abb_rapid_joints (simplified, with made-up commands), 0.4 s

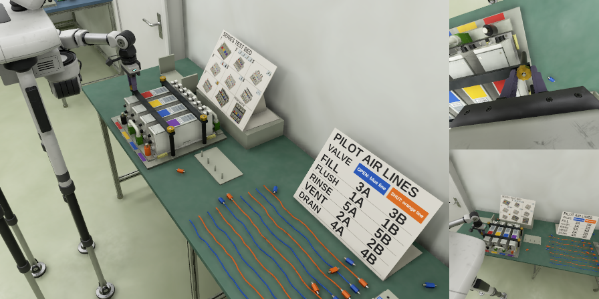R joints -87 92 76 139 78 98 126, 534 93 153, 0 0 -100, -1 100 0, 28. Torso joints 672. Base. Camera 53 -1466 1082, 41 65 -64, 85 -53 1
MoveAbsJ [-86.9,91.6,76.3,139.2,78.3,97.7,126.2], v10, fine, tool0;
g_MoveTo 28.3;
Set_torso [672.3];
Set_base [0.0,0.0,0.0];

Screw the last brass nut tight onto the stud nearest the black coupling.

MoveAbsJ [-86.9,91.7,76.1,139.2,78.2,97.8,126.6], v10, fine, tool0;
g_MoveTo 42.9;
Set_base [0.1,-0.1,0.0];
